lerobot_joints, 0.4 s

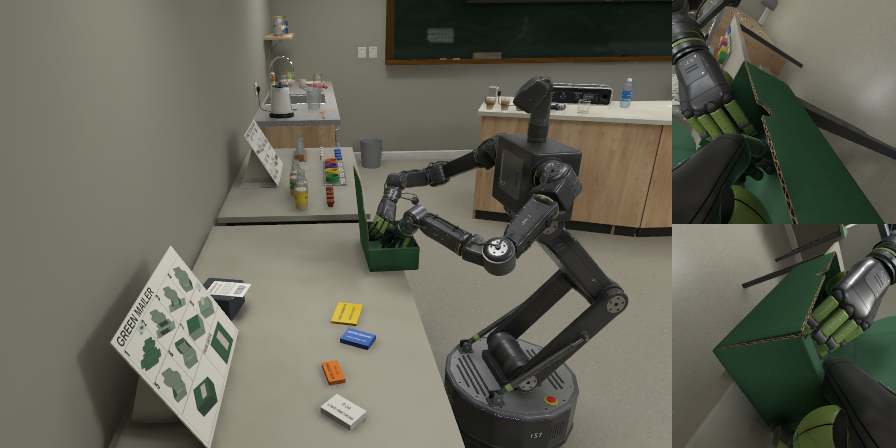R joints 45 45 -50 102 69 -54 -57, 531 -148 823, 51 -4 -86, 4 100 -2, 6, tips 16 45 122, 21 66 125, 4 66 124, -13 66 121, -27 66 109. L joints 53 28 -59 94 71 -60 -48, 506 16 814, 33 -5 -94, 5 100 -3, 89, tips 6 4 123, 19 -102 124, 4 -98 125, -13 -99 122, -27 -97 106. Torso joints 361. Base. Camera 894 1637 1610, -11 -92 -38, -99 12 -1
{"right_j1.pos": 44.9, "right_j2.pos": 44.7, "right_j3.pos": -50.3, "right_j4.pos": 101.7, "right_j5.pos": 69.0, "right_j6.pos": -54.4, "right_j7.pos": -57.1, "right_grip.pos": 7, "right_thumb_x.pos": 15.9, "right_thumb_y.pos": 44.5, "right_thumb_z.pos": 122.2, "right_index_x.pos": 21.1, "right_index_y.pos": 65.8, "right_index_z.pos": 124.7, "right_middle_x.pos": 4.0, "right_middle_y.pos": 65.7, "right_middle_z.pos": 124.2, "right_ring_x.pos": -12.6, "right_ring_y.pos": 65.7, "right_ring_z.pos": 120.8, "right_little_x.pos": -27.1, "right_little_y.pos": 65.8, "right_little_z.pos": 109.2, "left_j1.pos": 52.8, "left_j2.pos": 28.1, "left_j3.pos": -59.5, "left_j4.pos": 93.7, "left_j5.pos": 71.0, "left_j6.pos": -60.2, "left_j7.pos": -47.9, "left_grip.pos": 93, "left_thumb_x.pos": 6.2, "left_thumb_y.pos": 4.0, "left_thumb_z.pos": 123.3, "left_index_x.pos": 18.7, "left_index_y.pos": -102.5, "left_index_z.pos": 124.0, "left_middle_x.pos": 4.1, "left_middle_y.pos": -97.9, "left_middle_z.pos": 124.9, "left_ring_x.pos": -12.6, "left_ring_y.pos": -98.8, "left_ring_z.pos": 121.6, "left_little_x.pos": -27.2, "left_little_y.pos": -97.2, "left_little_z.pos": 106.0, "t1.pos": 361.4, "forward.pos": 0.0, "left.pos": 0.0, "turn_left.pos": 0.0}

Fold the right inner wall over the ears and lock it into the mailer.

{"right_j1.pos": 43.4, "right_j2.pos": 44.8, "right_j3.pos": -50.5, "right_j4.pos": 100.1, "right_j5.pos": 70.7, "right_j6.pos": -51.7, "right_j7.pos": -60.1, "right_grip.pos": 0, "right_thumb_x.pos": 15.0, "right_thumb_y.pos": 50.0, "right_thumb_z.pos": 120.0, "right_index_x.pos": 21.1, "right_index_y.pos": 64.5, "right_index_z.pos": 124.9, "right_middle_x.pos": 4.1, "right_middle_y.pos": 63.9, "right_middle_z.pos": 123.7, "right_ring_x.pos": -12.6, "right_ring_y.pos": 65.0, "right_ring_z.pos": 120.9, "right_little_x.pos": -27.3, "right_little_y.pos": 66.4, "right_little_z.pos": 109.2, "left_j1.pos": 52.1, "left_j2.pos": 28.1, "left_j3.pos": -59.8, "left_j4.pos": 92.6, "left_j5.pos": 71.4, "left_j6.pos": -60.0, "left_j7.pos": -48.8, "left_grip.pos": 90, "left_thumb_x.pos": 15.3, "left_thumb_y.pos": 3.2, "left_thumb_z.pos": 124.5, "left_index_x.pos": 20.6, "left_index_y.pos": -97.0, "left_index_z.pos": 125.8, "left_middle_x.pos": 4.2, "left_middle_y.pos": -98.1, "left_middle_z.pos": 124.9, "left_ring_x.pos": -12.6, "left_ring_y.pos": -99.0, "left_ring_z.pos": 121.6, "left_little_x.pos": -27.5, "left_little_y.pos": -98.5, "left_little_z.pos": 105.2, "t1.pos": 361.0, "forward.pos": 0.0, "left.pos": 0.3, "turn_left.pos": 0.0}
